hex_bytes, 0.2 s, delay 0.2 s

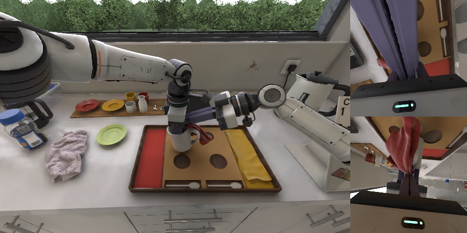R 25 306 357, -88 44 15, -16 0 -99, 2. L 17 399 359, 4 100 0, -15 1 -99, 37. Base. Head -3 39. Camera 466, 0 63 78, 100 0 0

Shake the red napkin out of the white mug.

8337FF7D3800800800FFF7E38047F6800800800747800800800800800
